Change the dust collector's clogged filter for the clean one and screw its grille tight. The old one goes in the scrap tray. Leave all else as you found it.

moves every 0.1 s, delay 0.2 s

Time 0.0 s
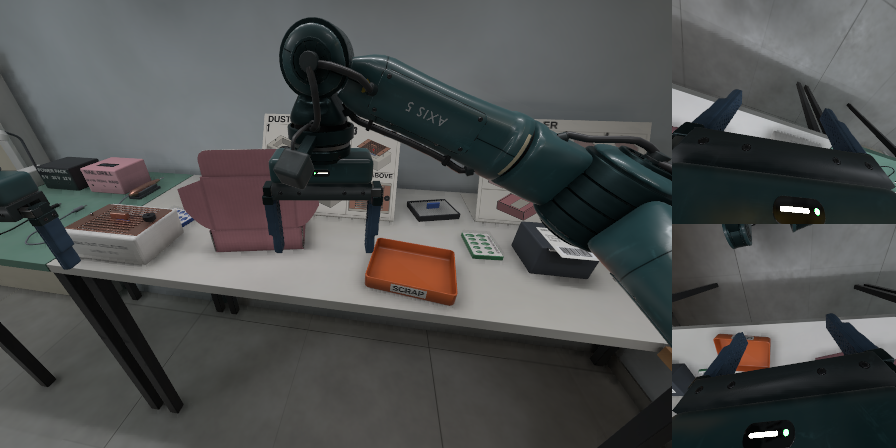C532 R496557329501600502400500501110e564531311 L395561322502600505400502503110e374515254 E500532

hold
R510500500e512496498
R526500499e528489494
R538499498e541484489
R541499498e543483485
R540499498e542483482
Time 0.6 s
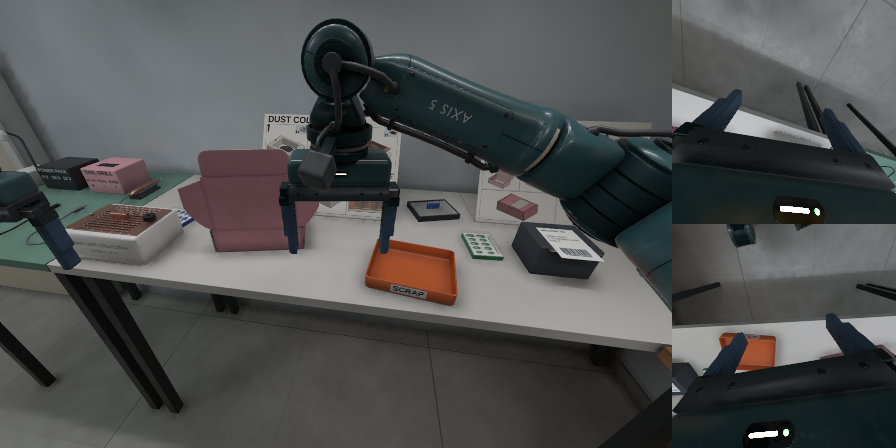C531 R502554327501600502400501502110e568526308 L394558321502600505400502504110e372512253 E500532

R540500499e539483480
R540499499e537485478
R540499498e533493480
R540500498e532503482
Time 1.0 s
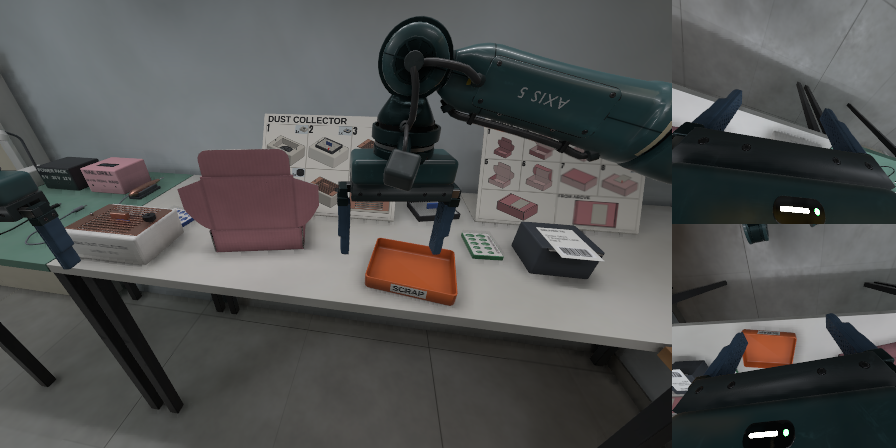C532 R520557328500600502400500501110e587522303 L395561322502600505400502503110e374515254 E500532

R541501498e531507482
R540501498e529508481
R540500498e527507480
R530500499
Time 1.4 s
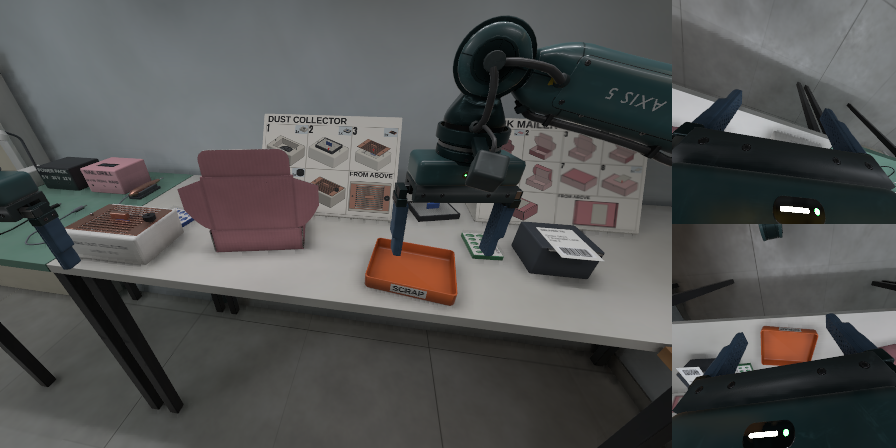C532 R537557327500600502400500501110e601521294 L395561322502600505400502503110e374515254 E500532

R514500500
hold
hold
R500500500
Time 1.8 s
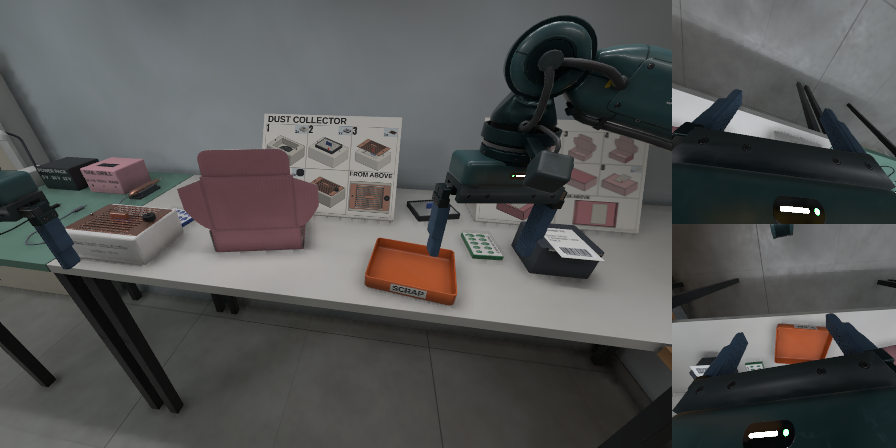C532 R547557327500600502400500501110e610524288 L395561322502600505400502503110e374515254 E500532

E509503
E533511
E566522
E599533
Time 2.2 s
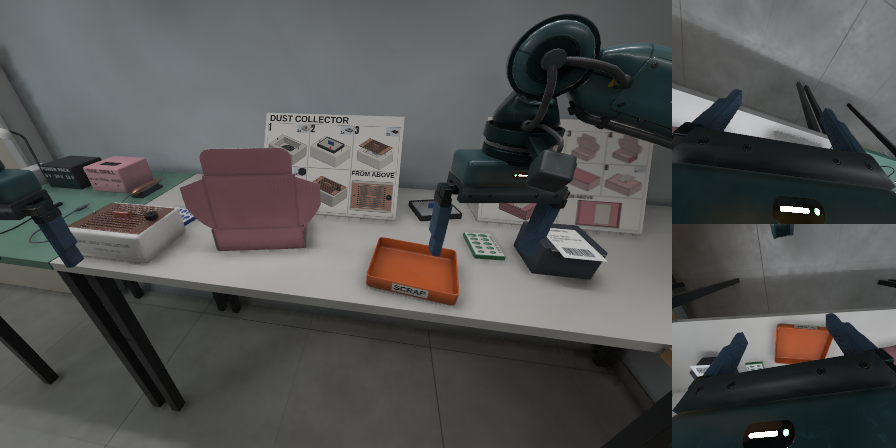C532 R548557327501600502400500502110e610524288 L396561323502600505400502503110e374515255 E501532

E624541
E637546
E635545
E618539
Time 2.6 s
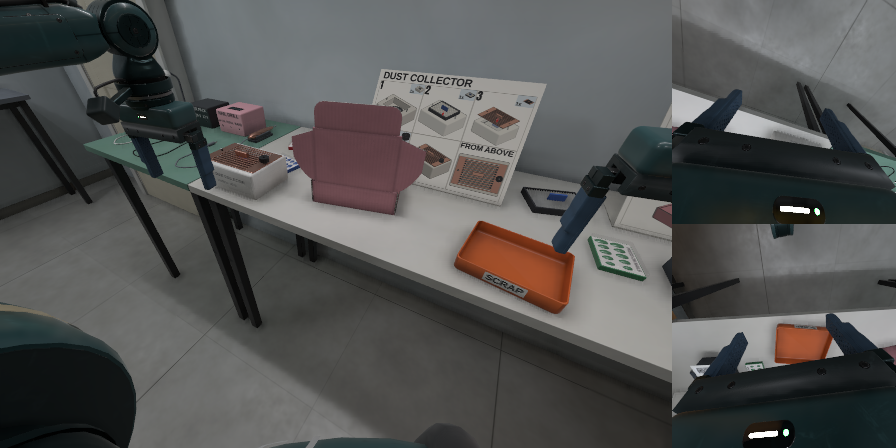C538 R578552304501600501406501535110e623519246 L434556352504600504407502537110e390510295 E525540

E587529
hold
hold
hold
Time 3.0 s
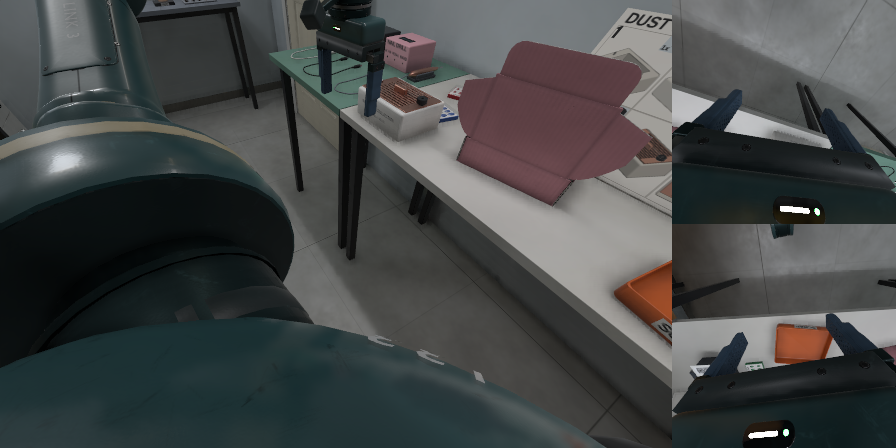C549 R604549256502600501436500577110e614515183 L503553369506600502438502578110e437506342 E552549

hold
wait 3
E497500
E479497
E449493
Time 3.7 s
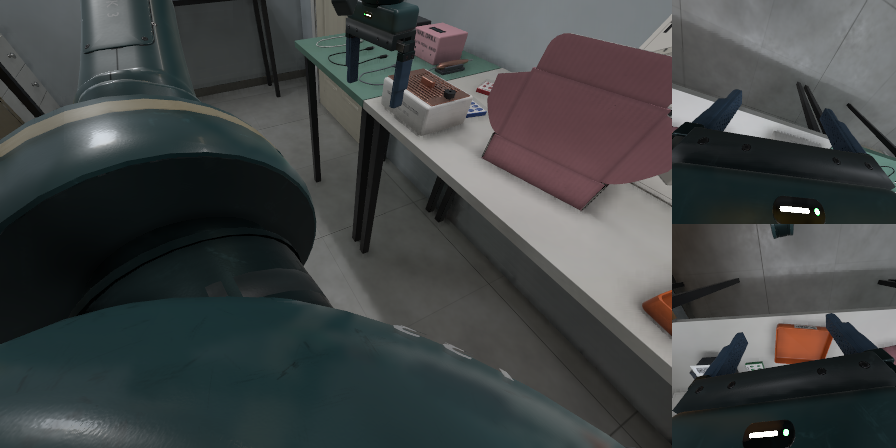C550 R611551245502600501444501583110e614518171 L520555367506600501445502584110e452509345 E555550

E414487
E384483
E367480
E363480
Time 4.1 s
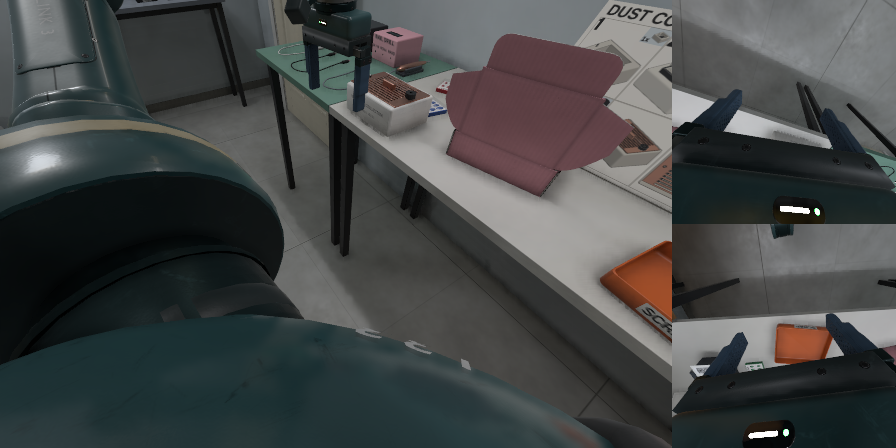C549 R603548260502600501434501575110e616515188 L497552369506600502435502576110e432506340 E545549

E374482
E399486
E435491
hold
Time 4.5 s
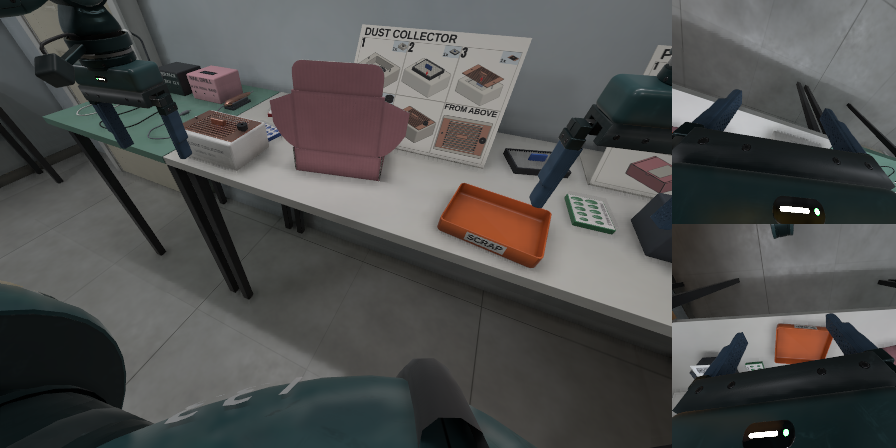C544 R571551306501600501405501530110e619518251 L424555346504600504405502532110e384509287 E513544

hold
hold
hold
hold
